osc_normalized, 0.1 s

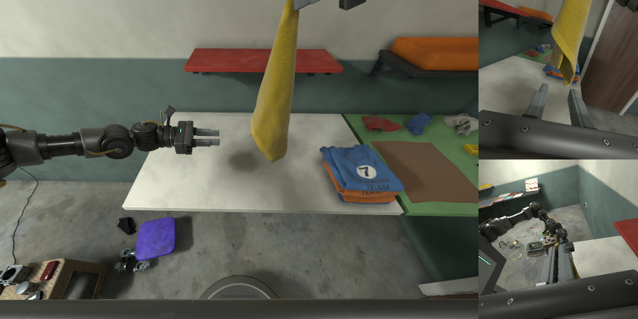R 560 -113 1349, -6 93 -36, 100 6 0, 4. L 549 76 1022, 11 -99 -12, -99 -11 0, 34. Base. Head 0 49. Camera 129 0 1392, 66 0 -75, 0 -100 0

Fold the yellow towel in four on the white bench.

[0.000, 0.000, 0.000, 0.000, 0.000, 0.000, 0.97, 0.000, 0.000, 0.000, 0.000, 0.000, 0.000, 0.38, 0.000, 0.000, 0.000, 0.000, 0.000]
